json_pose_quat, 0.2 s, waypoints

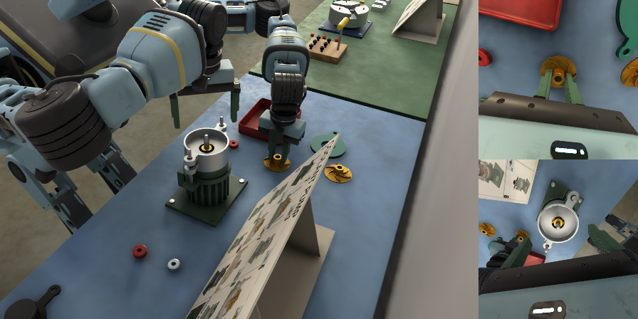R 414 -25 228, 0 0 -100, -76 -66 0, 110. L 514 170 25, -1 -1 -100, 100 1 -1, 25. Base. Camera 793 -614 707, -34 68 -65, 88 47 3
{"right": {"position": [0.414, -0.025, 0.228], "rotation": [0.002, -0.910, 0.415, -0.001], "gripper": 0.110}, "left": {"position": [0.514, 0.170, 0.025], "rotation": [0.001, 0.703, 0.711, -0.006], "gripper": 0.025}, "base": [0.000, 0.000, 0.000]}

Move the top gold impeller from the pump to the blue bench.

{"right": {"position": [0.414, -0.025, 0.222]}, "left": {"position": [0.514, 0.170, 0.021], "rotation": [0.000, 0.703, 0.711, -0.006], "gripper": 0.040}}
